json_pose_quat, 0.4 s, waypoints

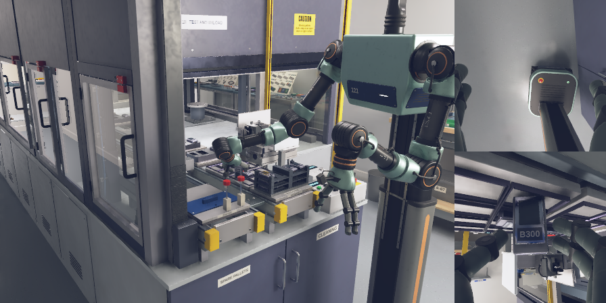R 382 -506 211, -56 -54 -63, 70 -72 0, 48, tips 0 -33 146, 12 32 147, -12 32 147. L 428 230 310, 13 1 -99, 2 -100 0, 126, tips 0 75 145, 12 -74 147, -12 -74 147. Base. Camera 1089 1023 798, -38 -88 -29, -92 39 0
{"right": {"position": [0.382, -0.506, 0.211], "rotation": [0.161, 0.836, 0.340, -0.400], "gripper": 0.048, "thumb": [0.000, -0.033, 0.146], "index": [0.012, 0.032, 0.147], "middle": [-0.012, 0.032, 0.147]}, "left": {"position": [0.428, 0.230, 0.310], "rotation": [0.003, -0.998, -0.008, -0.065], "gripper": 0.126, "thumb": [0.000, 0.075, 0.145], "index": [0.012, -0.074, 0.147], "middle": [-0.012, -0.074, 0.147]}, "base": [0.000, 0.000, 0.000]}

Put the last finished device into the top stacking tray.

{"right": {"position": [0.382, -0.505, 0.211], "rotation": [0.188, 0.801, 0.328, -0.465]}}
